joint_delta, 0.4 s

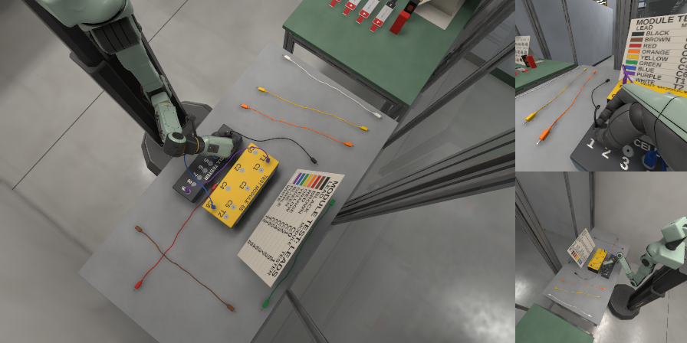R joints 26 -9 131 52 -103 -8, 412 60 89, -16 58 -80, 96 28 1, 0, tips 20 42 148, 22 68 150, 8 54 75, -14 52 67. Torso joints 656. Base. Camera 761 -192 1289, -14 17 -98, 76 65 0

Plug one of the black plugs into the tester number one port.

R496490489492512486500t505535484i507466482m500500500r500500500 B500500500
